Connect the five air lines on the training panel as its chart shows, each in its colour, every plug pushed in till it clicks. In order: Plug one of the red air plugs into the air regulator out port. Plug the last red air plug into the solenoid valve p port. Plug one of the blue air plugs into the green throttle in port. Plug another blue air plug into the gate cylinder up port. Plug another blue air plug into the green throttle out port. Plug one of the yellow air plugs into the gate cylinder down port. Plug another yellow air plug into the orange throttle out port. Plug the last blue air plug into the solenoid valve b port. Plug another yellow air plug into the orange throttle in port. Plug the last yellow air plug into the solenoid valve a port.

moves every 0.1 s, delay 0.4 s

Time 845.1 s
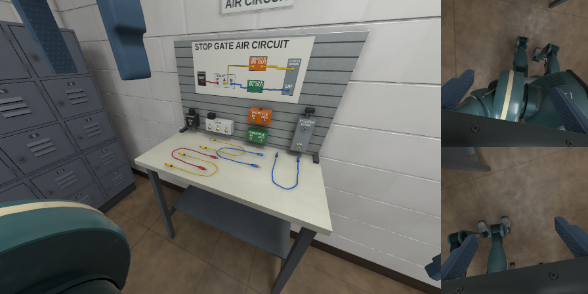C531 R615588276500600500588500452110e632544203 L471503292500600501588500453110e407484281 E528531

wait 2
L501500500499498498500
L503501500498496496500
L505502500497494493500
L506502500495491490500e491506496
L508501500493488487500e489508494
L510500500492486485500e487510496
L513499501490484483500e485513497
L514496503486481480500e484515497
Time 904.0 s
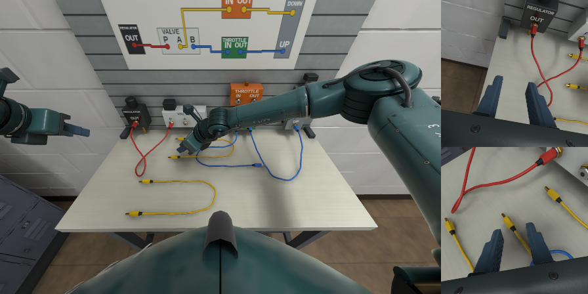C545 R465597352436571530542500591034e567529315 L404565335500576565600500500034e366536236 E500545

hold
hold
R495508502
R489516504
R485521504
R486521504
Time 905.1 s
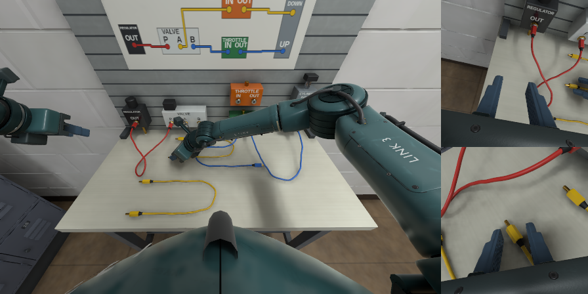C545 R454610353435571528539500592034e556539316 L404565335500576565600500500034e366536236 E500545

R500501500500501500467
hold
hold
hold
hold
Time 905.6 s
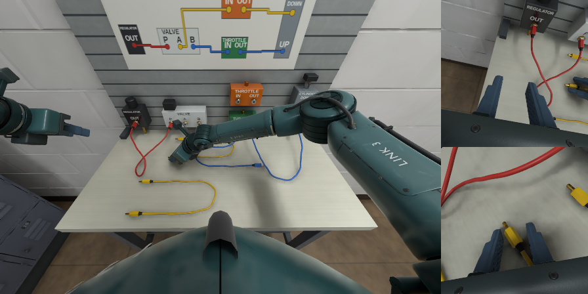C545 R453612354435571528539500592033e554542316 L404565335500576565600500500034e366536236 E500545

hold
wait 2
R501489501
R504476501500501500500e506480500
R514465501500504500500
R527464501500507500500
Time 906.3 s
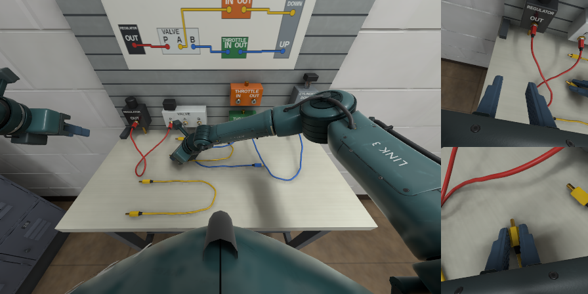C545 R453612354435570528540500592015e554542316 L404565335500576565600500500034e366536236 E500545

R539470501500509500500
R548480501500510500500
R552486502500512500500
R554488502500513501500
R554488502500514501500
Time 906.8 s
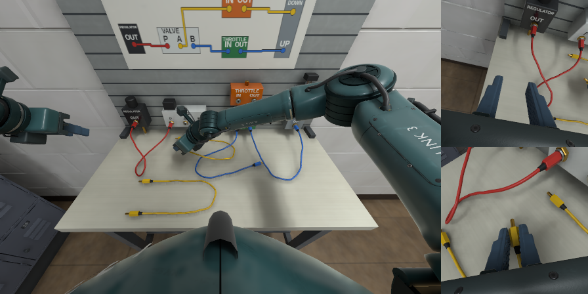C545 R461598354437570533547500588015e560531315 L404565335500576565600500500034e366537236 E500545

R554488502500515500500
R554488502500516500500
R554488502500516500500
R555488503500516500500e535493477
R555488503500517500500
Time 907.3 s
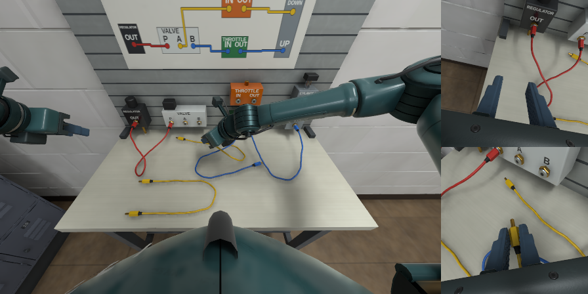C545 R489590355446570548566500575015e585526310 L404565335500576565600500500034e366536236 E500545

R555488502500517500500
R555488502500517500500
R555488503500517500500
R554488503500517499500
R554488503500516499500
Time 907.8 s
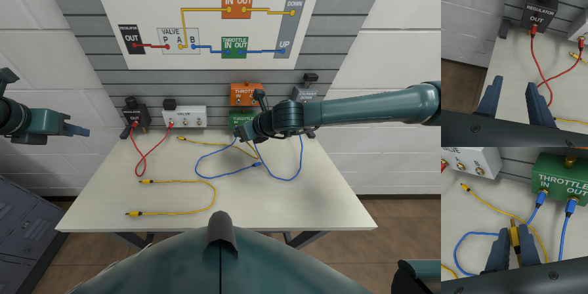C545 R519584357463569562586500552015e606524298 L404565335500576565600500500034e366536236 E500545

R555488503500515500500e522500469
R555488503500514500500
R554488503500513500500
R552490507500512500500
R549492513500510500500
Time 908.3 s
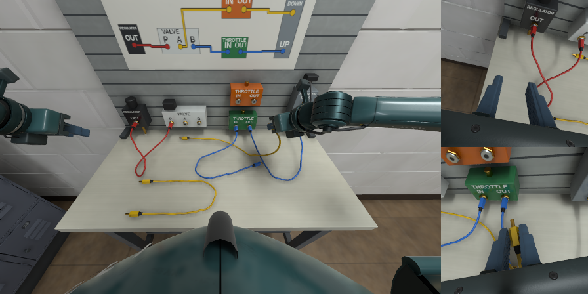C545 R549577358483569570597500524015e621525282 L404565335500576565600500500034e366536236 E500545

R537496522500507499500
R524501529500505499500
R511504528e492493515
R503505521
R500502512
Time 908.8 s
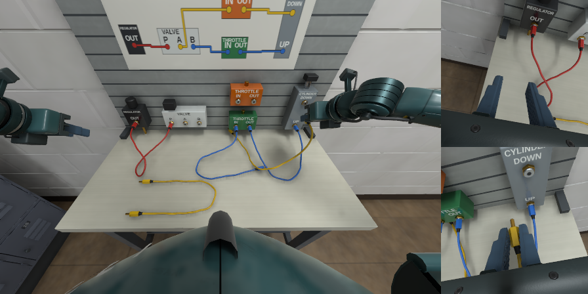C545 R577572362498569573600501503015e629528268 L404565335500576565600500500034e366536236 E500545

hold
hold
hold
hold
hold
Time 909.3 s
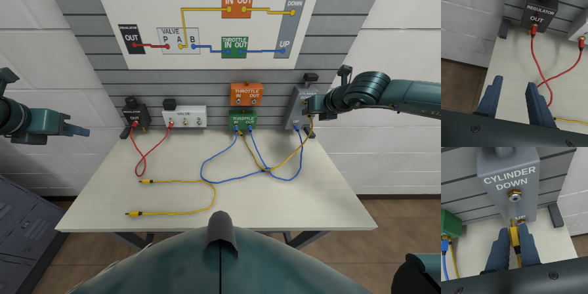C545 R581573373501569572600500500015e626526273 L404565335500576565600500500034e366536236 E500545

R501500500
R504497504499501500500
R506494507
R506492508498501500500
R505494508
R503496508
R501499508
R500500508
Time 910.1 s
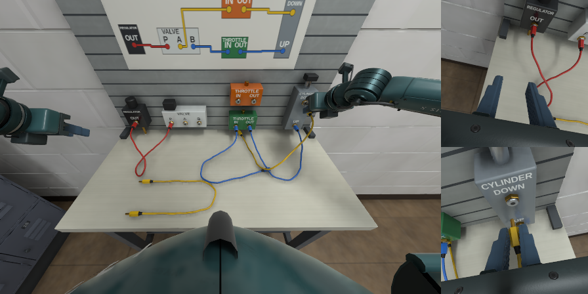C545 R582572374501569572600500499015e626525274 L404565335500576565600500500034e366536236 E500545

R500500507
R500500508
R500500508
R501500510
R501500512
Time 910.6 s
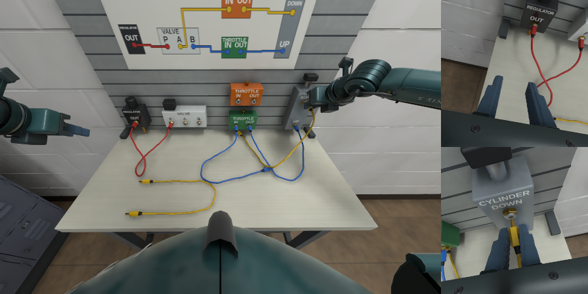C545 R584570379501570571600500498015e624524277 L404565335500576565600500500034e366536236 E500545

R501500513
R502500514
R502500511
R502500511
hold
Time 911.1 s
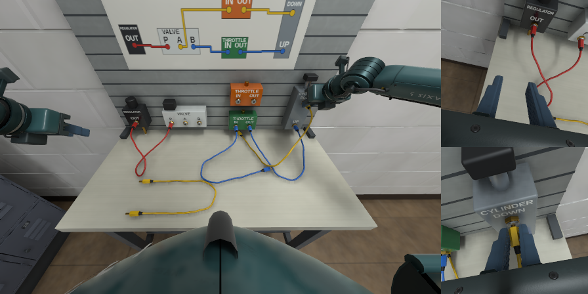C545 R583570382501571570600500498015e622524280 L404565335500576565600500500034e366537236 E500545

hold
R501500505501500500500
R501500500501500500519
R500500500
hold
R500500499500500500500
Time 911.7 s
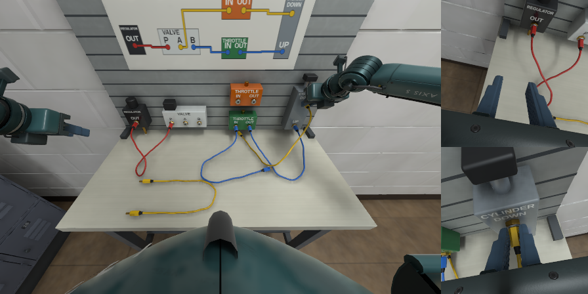C544 R583570384501572569600500499015e621524282 L404565336500576565600500500034e366537236 E500545

R500499498
R500493491
R497486483500501500500
R487486475500502500500
R475492472500504500500e501492495
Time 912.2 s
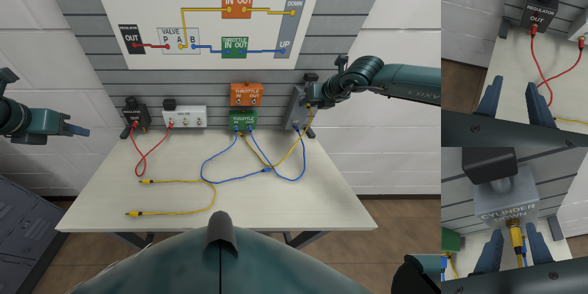C545 R583570383501572570600500499034e622524280 L404565335500576565600500500034e366536236 E500545

R466504477500506500500e493492508
R460516485500507500500e485494521
R457523490500507500500e477495530
R457525491500508500500e471495534
R458524491500509500500
